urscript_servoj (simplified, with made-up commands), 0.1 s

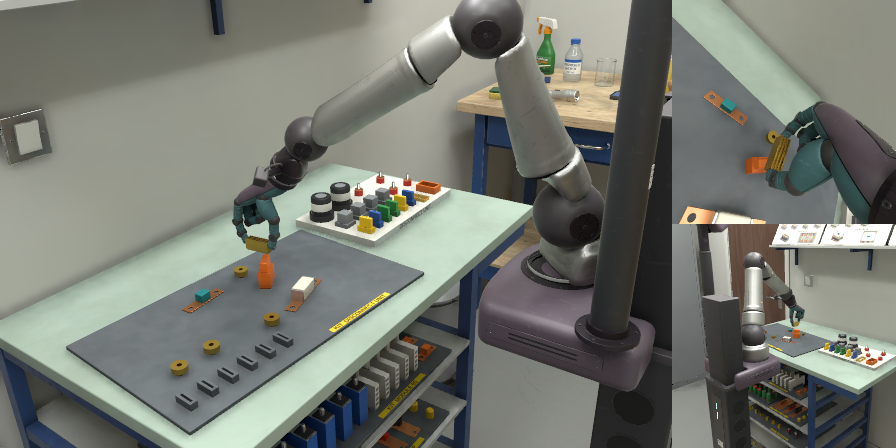R joints -45 26 -24 99 -4 21 23, 564 223 107, 0 0 -100, 99 12 0, 29, tips 15 16 124, 16 75 125, 6 45 62, -10 43 56, -22 41 51. Torso joints 657. Base. Camera -256 1037 654, 56 -72 -41, -80 -60 -4
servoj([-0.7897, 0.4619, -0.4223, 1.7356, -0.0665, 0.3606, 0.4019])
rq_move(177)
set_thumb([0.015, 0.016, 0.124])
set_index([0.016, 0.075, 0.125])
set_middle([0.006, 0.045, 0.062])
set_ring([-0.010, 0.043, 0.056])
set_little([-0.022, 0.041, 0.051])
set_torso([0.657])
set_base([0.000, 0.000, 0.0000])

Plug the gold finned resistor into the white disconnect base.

servoj([-0.5934, 0.3847, -0.3336, 1.8249, -0.0195, 0.3224, 0.2337])
rq_move(218)
set_thumb([0.016, 0.032, 0.121])
set_index([0.017, 0.062, 0.123])
set_middle([0.006, 0.044, 0.063])
set_ring([-0.010, 0.043, 0.055])
set_little([-0.021, 0.041, 0.051])
set_base([0.000, 0.000, 0.0001])
